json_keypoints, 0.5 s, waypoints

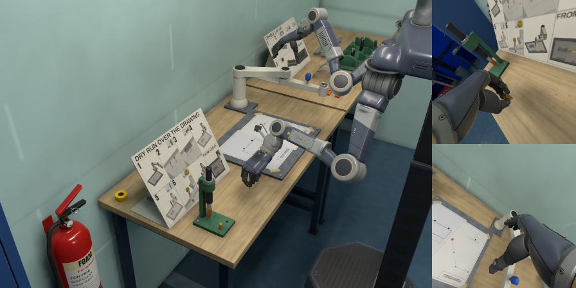R 565 -156 368, 0 0 -100, 100 0 0, 96, tips 15 -12 123, 21 106 124, 4 106 125, -13 107 122, -28 104 102. L 444 391 87, 1 1 -100, -43 -90 -1, 5, tips 15 -38 124, 23 -59 125, 6 -56 125, -10 -43 56, -22 -42 51. Base. Camera -138 1601 1161, 43 -71 -56, -85 -52 0
{"right": {"points": [565.0, -155.4, 487.8, 506.7, -155.7, 368.0, 622.7, -155.7, 367.7], "thumb": [14.9, -12.0, 123.1], "index": [21.1, 105.6, 124.2], "middle": [3.9, 106.3, 125.3], "ring": [-12.6, 106.7, 121.6], "little": [-28.2, 104.3, 102.2]}, "left": {"points": [443.0, 390.2, 207.4, 438.5, 380.4, 87.2, 449.1, 402.6, 87.5], "thumb": [15.1, -37.6, 124.1], "index": [23.5, -58.9, 125.0], "middle": [5.9, -55.6, 124.9], "ring": [-10.0, -43.0, 56.4], "little": [-22.3, -42.1, 50.7]}, "base": [0.0, 0.0, 0.000]}

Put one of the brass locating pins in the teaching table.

{"right": {"points": [564.9, -155.8, 488.0, 506.7, -155.9, 368.1, 622.7, -155.9, 367.9]}, "left": {"points": [482.0, 201.7, 220.4, 474.5, 197.7, 100.3, 491.1, 208.8, 100.5], "thumb": [16.2, -44.4, 122.2], "index": [22.6, -54.3, 123.3], "middle": [5.8, -53.0, 123.8], "ring": [-10.1, -42.3, 57.1], "little": [-21.9, -42.2, 50.6]}, "base": [-0.1, 0.2, 0.000]}
